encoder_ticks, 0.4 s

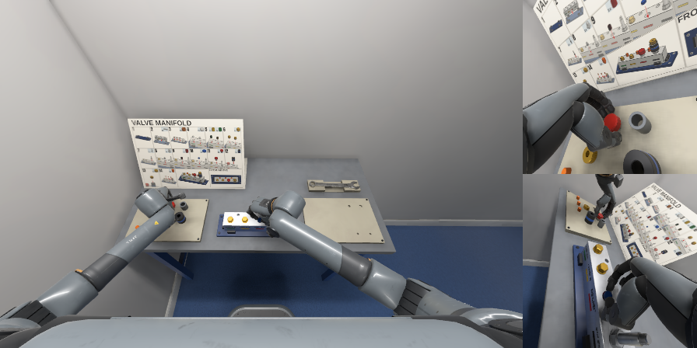R joints 12 26 -52 102 22 -52 5, 454 6 56, -1 0 -100, 62 79 -1, 4, tips 17 31 108, 25 58 109, 6 45 64, -14 43 57. L joints 2 43 -31 88 2 -51 72, 534 387 29, 1 0 -100, -86 -50 -1, 38, tips 16 -19 123, 26 -74 125, 6 -74 125, -13 -41 66. Torso joints 868. Base. Head 0 52. Camera 126 0 753, 62 0 -78, 0 -100 0
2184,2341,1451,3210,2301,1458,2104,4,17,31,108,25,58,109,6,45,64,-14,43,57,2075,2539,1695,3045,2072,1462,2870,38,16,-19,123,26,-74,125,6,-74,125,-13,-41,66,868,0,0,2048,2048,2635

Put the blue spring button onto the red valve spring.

2184,2343,1453,3215,2302,1453,2105,0,18,36,106,25,53,106,6,45,64,-14,43,57,2075,2539,1695,3045,2072,1462,2870,39,16,-19,123,27,-75,125,6,-74,124,-13,-41,67,868,0,0,2048,2049,2634
